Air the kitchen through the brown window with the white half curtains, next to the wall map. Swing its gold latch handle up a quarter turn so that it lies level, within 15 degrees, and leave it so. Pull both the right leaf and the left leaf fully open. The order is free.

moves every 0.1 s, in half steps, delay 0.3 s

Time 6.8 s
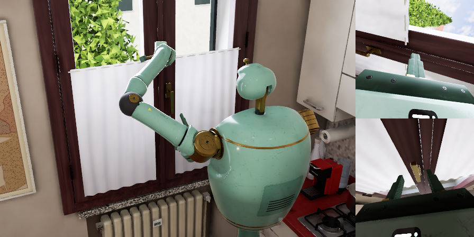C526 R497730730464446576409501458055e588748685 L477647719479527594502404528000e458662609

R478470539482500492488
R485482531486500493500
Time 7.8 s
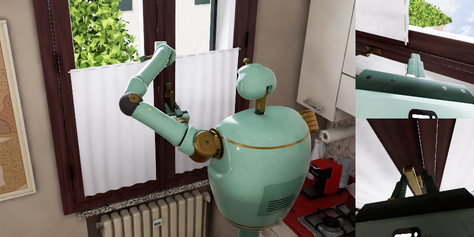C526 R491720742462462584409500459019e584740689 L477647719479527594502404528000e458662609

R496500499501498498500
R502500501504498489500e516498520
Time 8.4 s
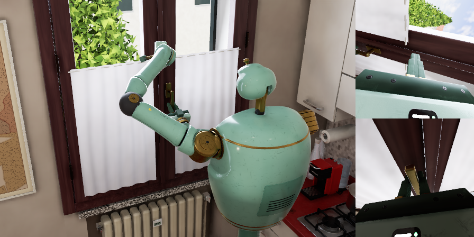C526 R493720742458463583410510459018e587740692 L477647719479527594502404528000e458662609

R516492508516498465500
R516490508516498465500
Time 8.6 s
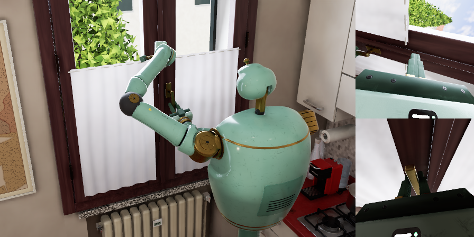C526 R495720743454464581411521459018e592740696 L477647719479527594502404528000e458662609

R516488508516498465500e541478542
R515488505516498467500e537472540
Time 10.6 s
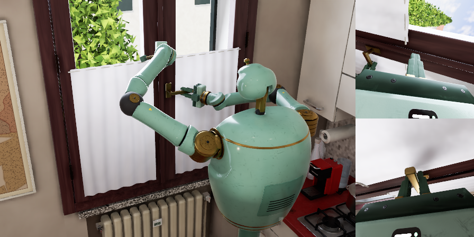C526 R506705748416500554500600500018e623696723 L477647720479527594502404528000e458662609

hold
R505496480499490502500
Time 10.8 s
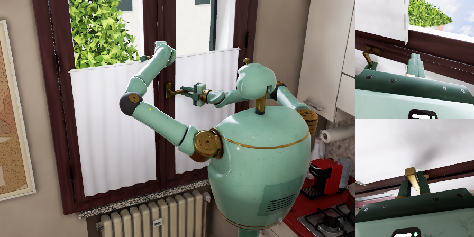C526 R506705748415500553500600500018e624694723 L476648720479528594502404529000e458662609

R515498463499482502500
R528498444500474500500
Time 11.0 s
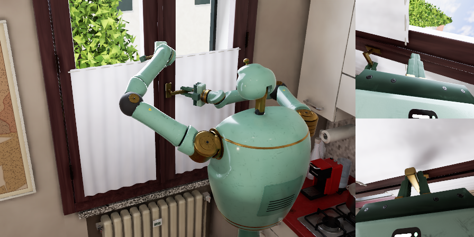C526 R506705748415500553500600500018e624694723 L477647720479528594502404529000e458662609

R538498433500468500500
R548498423500462500500
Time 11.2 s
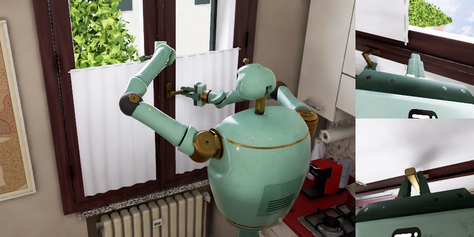C526 R508705744412500547500600500018e627694723 L476648720479528594502404529000e458662609

R555498421500460500500
R561498422500460500500
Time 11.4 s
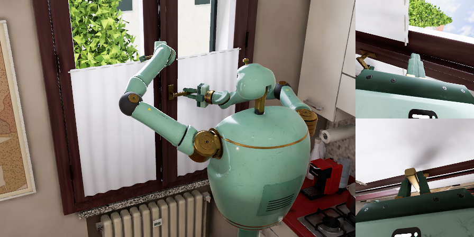C526 R512705737407500537500600500017e633695723 L476648720479528594502404529000e458662609

R565498423499458502500
R570498427499460502500
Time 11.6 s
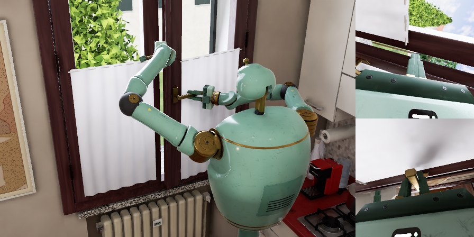C526 R519705728403500524500600500018e641696723 L476648719479528594502404528000e458662609

R577498429500460500500
R583498431500460500500
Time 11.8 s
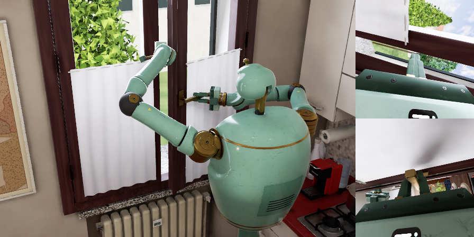C526 R524705722401500513500600500018e650698722 L476648720479528594502404528000e458662609

R587498437499462502500
R590498442499466502500
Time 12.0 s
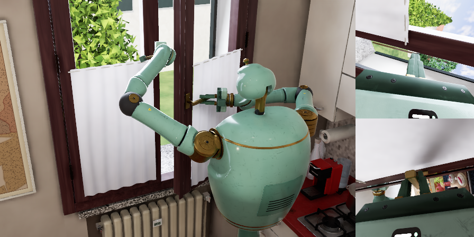C526 R532705715400500500500600500018e659700720 L476648720479528594502404529000e458662609

R592498449500468500500
R591498457500472500500
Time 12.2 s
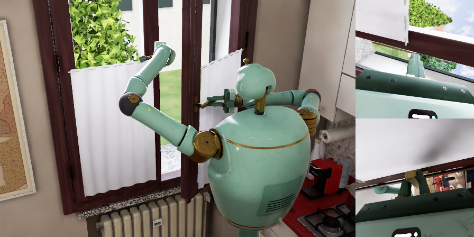C526 R544705707402500483500600500018e669705716 L476648719479528594502404528000e458662609

R593498462500474500500
R598498468500476500500
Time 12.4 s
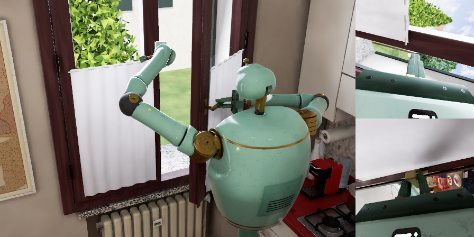C526 R554705702404500471500600500018e677708711 L476648720479528594502404529000e458662609

R600498473500480500500
R599498481500482500500
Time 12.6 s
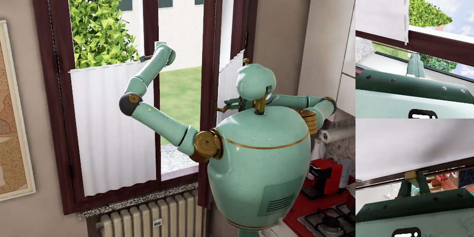C526 R565705698408500460500600500018e684709706 L476648719479528594502404528000e458662609

R602498486500484500500
R601498495500486500500
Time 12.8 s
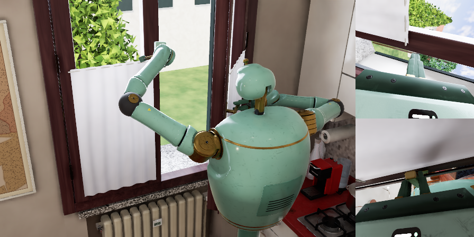C526 R573705696411500454500600500018e691707700 L476648720479528594502404528000e458662609

R599498500499488502500
R597498506499492502500
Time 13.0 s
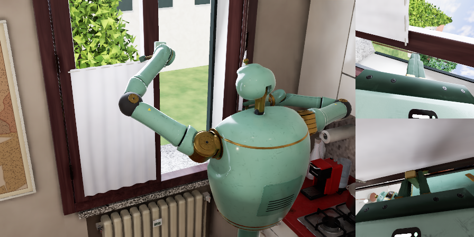C526 R587705695416500446501600500018e697705693 L476648719479528594502404528000e458662609

R597498512499494502500
R587496517500498500500
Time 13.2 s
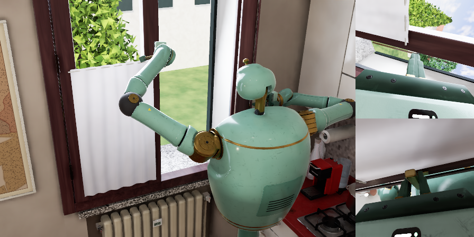C526 R597705695420500441501600500018e701702688 L476648719479527594502404528000e458662609

R572496518499500502500
R555496517
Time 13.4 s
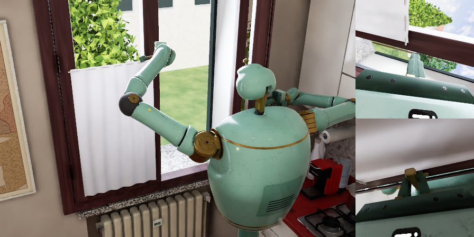C526 R608705696422501438501600500018e704699683 L476648719479527594502404528000e458662609

R539496516
R526496511
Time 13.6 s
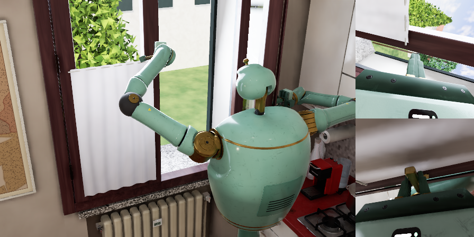C526 R615705698423500436501600500018e705697680 L477647719479527594502404528000e458662609

R518496508
hold
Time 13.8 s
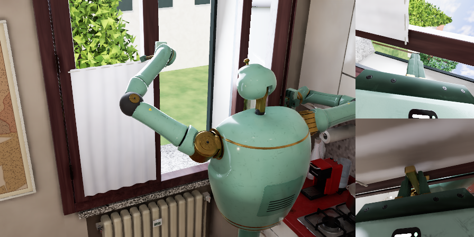C526 R619705699423500436501600500018e706697678 L477647719479527594502404528000e458662609

hold
hold
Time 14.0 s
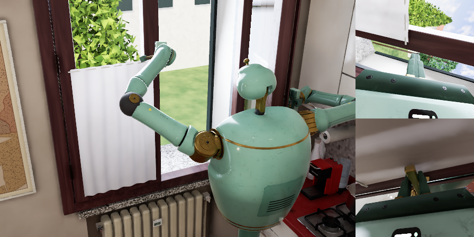C526 R621705700423500437500600500018e706696677 L476647719479527594502404528000e458662609

R501498503500504500537 L509496522502498505500
L520494547504496508500
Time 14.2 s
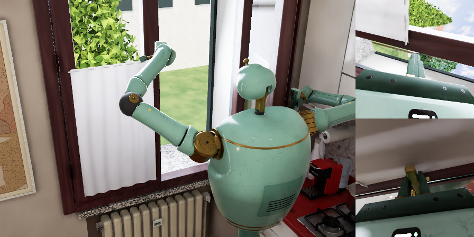C526 R621705700423500437500600500018e707696677 L477647719479527594502404528000e458662609

R507498504 L530494572505494510500
R513500505 L535494588507494511500e544474574
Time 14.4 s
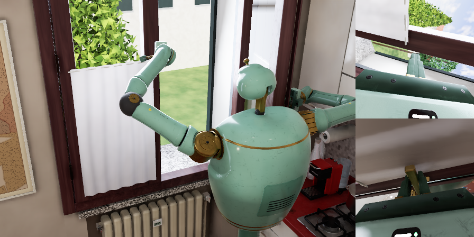C526 R621704700422500437500600500024e707696677 L477647721478526594503404528000e459662611

R528502505 L535494595507492511500
R540502505500500500500 L533494594509488511500
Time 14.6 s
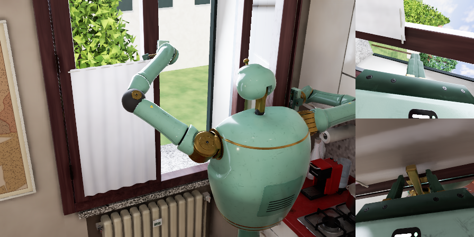C526 R621704700422500438500600500055e707696676 L480646728475524594506404526000e462659617

R551500507 L521496594511484510500
R553498506 L506498593512480508500
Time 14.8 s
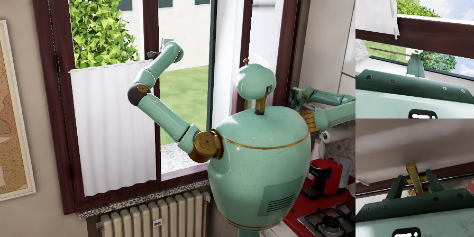C526 R624704701422500438500600500055e707695675 L484646739472521594509403524000e468657626

R551498507 L488502585509474505500
R547500506 L474504576509470505500
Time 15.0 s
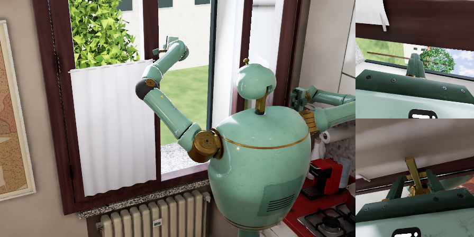C526 R629704702422500438500600500055e708694673 L486645749466517592511403522000e475656636

R539500505 L463508557508468503500e580508562
R528500503 L455512538506466500500e582504550
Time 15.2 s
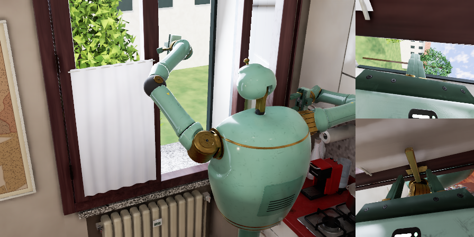C526 R636704703421500438500600500055e709693672 L485646761455512588511402519000e483657645

R515498499 L450510517505464498500e574510542
R505498498 L451510500503464497500
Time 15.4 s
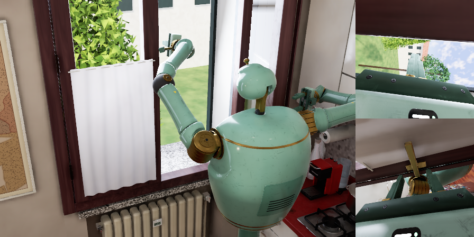C526 R640704703421500438500600500055e709692670 L480647767444510582509402518000e491659652

L463514483499468496500
L476516471496472492500
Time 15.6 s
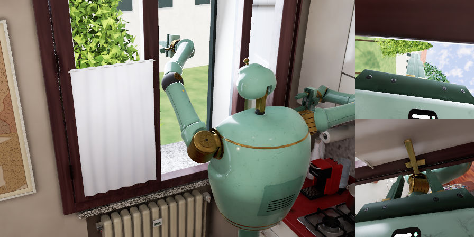C526 R642704703422500438500600500055e709692670 L475648769434510575506402518000e500660657

L486506466496476492500
L493496466496482492500
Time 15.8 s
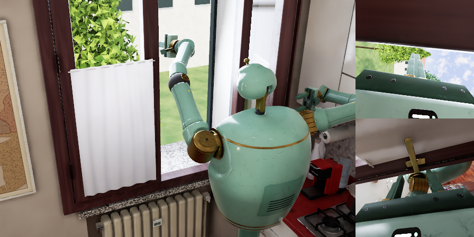C526 R642704703422500438500600500055e709692670 L472650767427512567502402519000e504662660

L495494477498490495500
L497498490
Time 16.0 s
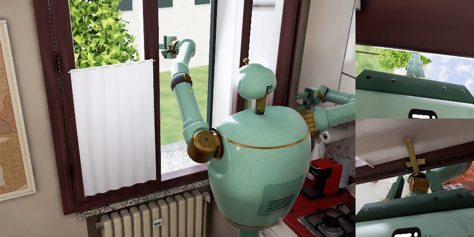C526 R642704703422500438500600500055e709692670 L471651764423514562498402520000e506661660

hold
hold
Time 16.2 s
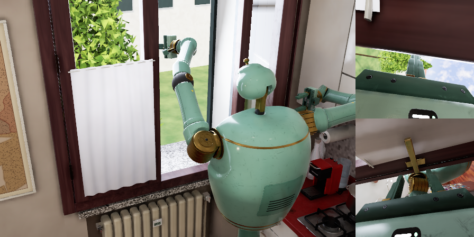C526 R642704703422500438500600500055e709692670 L471650761421516559496402521000e507660660

hold
hold
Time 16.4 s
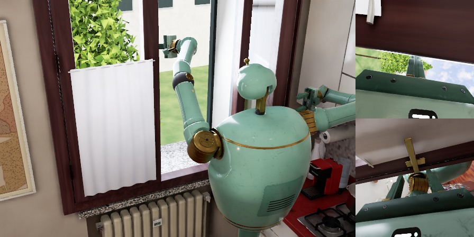C526 R642704703422500438500600500055e709692670 L471650761421516558495402521000e507660660

hold
R499498496 L501498496
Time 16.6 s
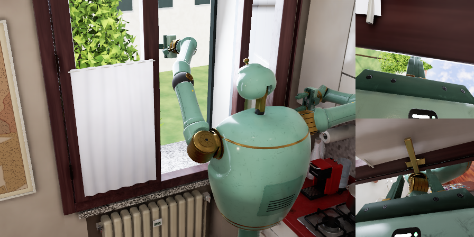C526 R642704703422500438500600500055e709692670 L470650762420516558495402521000e507660660

hold
hold
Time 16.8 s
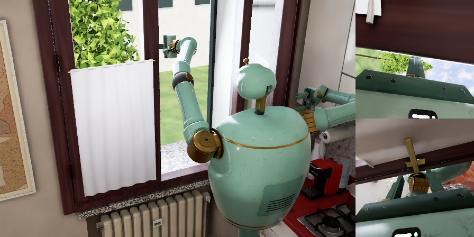C526 R642704703422500438500600500055e709692670 L471650761421516558495402521000e507660660

hold
hold
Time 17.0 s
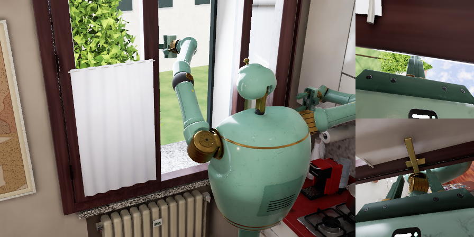C526 R641704703422500438500600500055e709692670 L471650761420516558495402521000e507660660

L501500492499498497500
L502500482496496494500
L507498473494496492500
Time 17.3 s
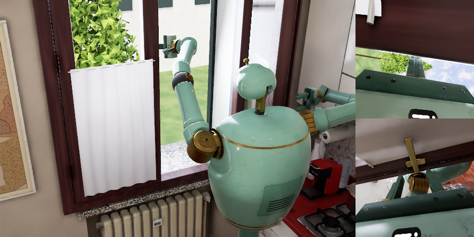C526 R641704703422500438500600500055e709692670 L471650761420517558495402521000e507660660

L509498463491494489500
L515500450488492485500
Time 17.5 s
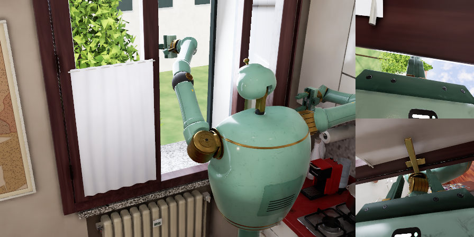C526 R642704703422500438500600500055e709692670 L471651760420519557493403522000e506659659

L521502438486490480500
R498498493 L529502421485490476500
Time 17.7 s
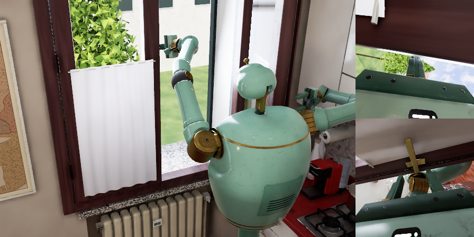C526 R642704704422500438500600499055e709692670 L473651757420524555489404525000e506657657

L536502409484492473500
L532500401484496478500
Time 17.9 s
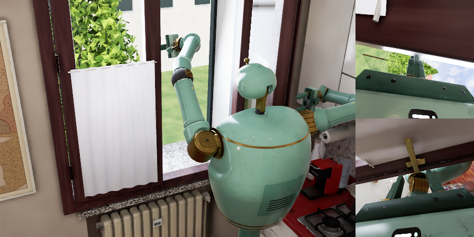C526 R642704704422500438500600499055e709692670 L477651750420534550479407531000e506653654

L528500400485500482500
R498498495 L523500398492504487500
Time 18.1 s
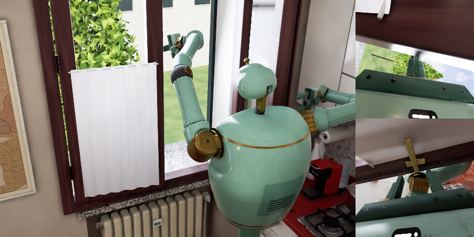C526 R642704704422500438500600499055e709692670 L481652740423544546470411536000e504648649

L520500399498508489500
L515502401503512491500
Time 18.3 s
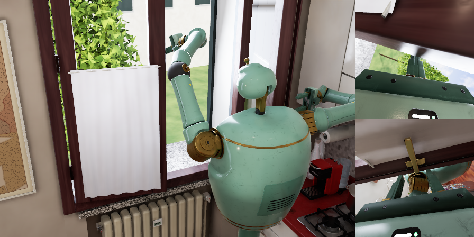C526 R642704703422500438500600499055e709692670 L485652730426551545466415540000e500642642

L512502405509514492500
L509502406513514492500
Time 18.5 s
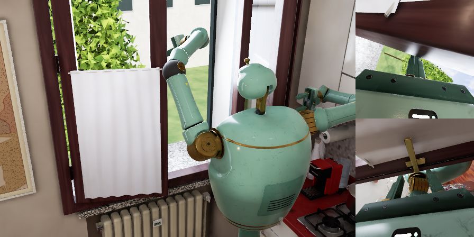C526 R642704703422500438500600499055e709692670 L487652722429553547465416541000e494639633

L507502405518516491500
L505502406520518490500
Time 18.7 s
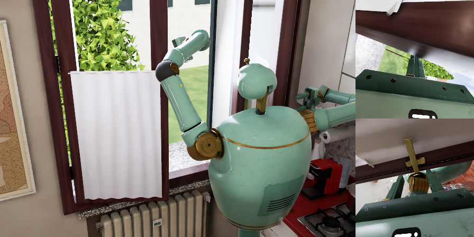C526 R642704703422500438500600500055e709692670 L489652710434552554465415539000e487637623

L503502404522518491500
L499498404525516489500
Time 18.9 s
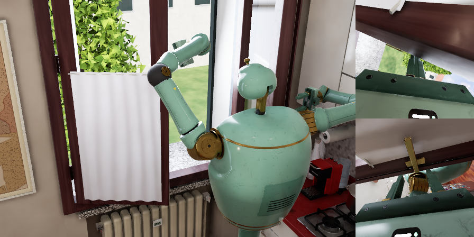C526 R642704703422500438500600500055e709692670 L491652700439550562465413535000e480639613

L495494403525518489500e432566420
L491492404524520491500e434582428
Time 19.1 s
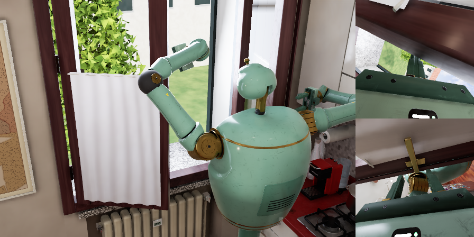C526 R642704703422500438500600500055e709692670 L491652690446545570464411530000e473642604

L488492405523518493500e442588429
L482492405522518493500e453594429
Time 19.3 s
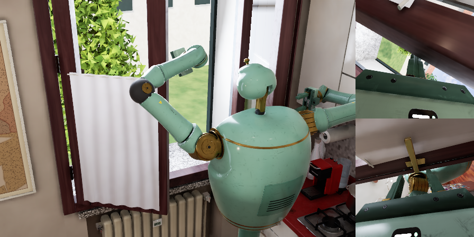C526 R642704703422500438500600500055e709692670 L491652683451542576463410525000e465649595

L478490406522518493500
L471492405520518496500
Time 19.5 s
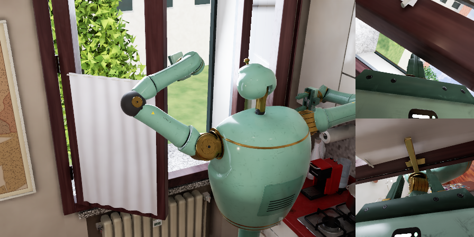C526 R642704703422500438500600500055e709692670 L490651673458536583463409520000e459659587

L468496409518518502500
L464502409515514501500
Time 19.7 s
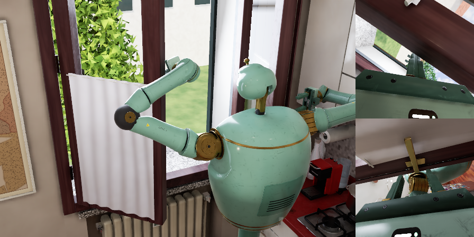C526 R642704703422500438500600500055e709692670 L488650660467529590461409515000e455669579

L457506411512512502500
L450510413510508508500
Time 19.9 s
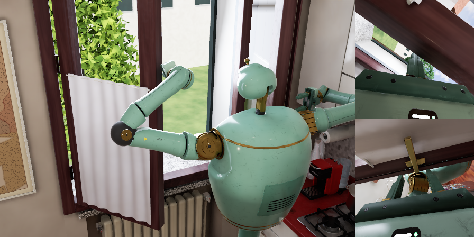C526 R642704703422500438500600500055e709692670 L486650651473522594464408511000e453681570

L444512417506504513500e527596441
L439518420502498513500
